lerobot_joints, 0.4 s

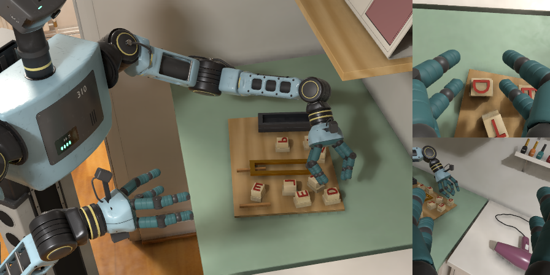R joints 12 33 9 132 -90 61 -131, 465 -136 361, 53 85 -7, 83 -49 28, 112, tips 19 -66 131, 19 66 131, -19 66 131, -19 -66 131. L joints 38 43 -21 69 83 -69 36, 626 318 97, 47 -55 -69, -76 -65 0, 43, tips 19 30 131, 19 -29 131, -19 -29 131, -19 29 131. Torso joints 705. Base. Camera 996 -805 1141, -43 66 -61, 87 49 -8
{"right_j1.pos": 12.0, "right_j2.pos": 33.3, "right_j3.pos": 9.1, "right_j4.pos": 131.6, "right_j5.pos": -90.4, "right_j6.pos": 60.9, "right_j7.pos": -130.7, "right_grip.pos": 100, "right_thumb_x.pos": 18.6, "right_thumb_y.pos": -65.8, "right_thumb_z.pos": 131.2, "right_index_x.pos": 18.6, "right_index_y.pos": 65.7, "right_index_z.pos": 131.2, "right_middle_x.pos": -18.6, "right_middle_y.pos": 65.7, "right_middle_z.pos": 131.2, "right_ring_x.pos": -18.6, "right_ring_y.pos": -65.7, "right_ring_z.pos": 131.2, "left_j1.pos": 37.7, "left_j2.pos": 43.2, "left_j3.pos": -21.0, "left_j4.pos": 68.9, "left_j5.pos": 83.2, "left_j6.pos": -68.6, "left_j7.pos": 36.3, "left_grip.pos": 38, "left_thumb_x.pos": 18.6, "left_thumb_y.pos": 29.5, "left_thumb_z.pos": 131.2, "left_index_x.pos": 18.6, "left_index_y.pos": -29.4, "left_index_z.pos": 130.9, "left_middle_x.pos": -18.6, "left_middle_y.pos": -29.4, "left_middle_z.pos": 130.9, "left_ring_x.pos": -18.6, "left_ring_y.pos": 29.4, "left_ring_z.pos": 130.9, "t1.pos": 705.0, "forward.pos": 0.0, "left.pos": 0.0, "turn_left.pos": 0.0}

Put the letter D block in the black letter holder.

{"right_j1.pos": 12.0, "right_j2.pos": 33.3, "right_j3.pos": 9.1, "right_j4.pos": 131.6, "right_j5.pos": -90.4, "right_j6.pos": 60.9, "right_j7.pos": -130.7, "right_grip.pos": 100, "right_thumb_x.pos": 18.6, "right_thumb_y.pos": -65.8, "right_thumb_z.pos": 131.2, "right_index_x.pos": 18.6, "right_index_y.pos": 65.7, "right_index_z.pos": 131.2, "right_middle_x.pos": -18.6, "right_middle_y.pos": 65.7, "right_middle_z.pos": 131.2, "right_ring_x.pos": -18.6, "right_ring_y.pos": -65.7, "right_ring_z.pos": 131.2, "left_j1.pos": 36.7, "left_j2.pos": 41.4, "left_j3.pos": -21.2, "left_j4.pos": 65.8, "left_j5.pos": 83.0, "left_j6.pos": -66.6, "left_j7.pos": 33.1, "left_grip.pos": 38, "left_thumb_x.pos": 18.6, "left_thumb_y.pos": 29.7, "left_thumb_z.pos": 131.2, "left_index_x.pos": 18.6, "left_index_y.pos": -29.0, "left_index_z.pos": 130.7, "left_middle_x.pos": -18.6, "left_middle_y.pos": -29.0, "left_middle_z.pos": 130.7, "left_ring_x.pos": -18.6, "left_ring_y.pos": 30.0, "left_ring_z.pos": 130.7, "t1.pos": 705.0, "forward.pos": -0.2, "left.pos": 0.0, "turn_left.pos": 0.0}
